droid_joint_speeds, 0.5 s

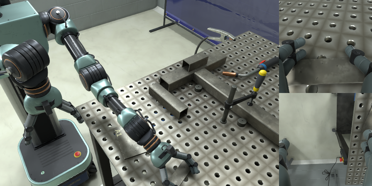R joints 109 -24 2 8 -109 -65, 622 18 234, 0 0 -100, 0 100 0, 126, tips 0 -75 146, 12 74 147, -12 74 147. L joints 61 2 32 -25 -34 112, 883 319 18, 84 27 -46, 24 -96 -11, 70, tips 0 44 146, 12 -43 147, -12 -43 146. Torso joints 600. Camera 1102 -11 763, -60 40 -69, 56 83 -1

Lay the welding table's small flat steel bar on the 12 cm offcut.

[-0.01, 0.00, 0.01, 0.00, -0.01, 0.00, 0.00, 0.000, 0.000, 0.000, 0.000, 0.000, 0.000, 0.000, 0.000, 0.000, 0.16, 0.01, -0.11, 0.26, -0.33, -0.24, 0.43, 0.000, -0.001, -0.002, 0.000, 0.000, 0.000, 0.000, 0.000, 0.000, 0.000]
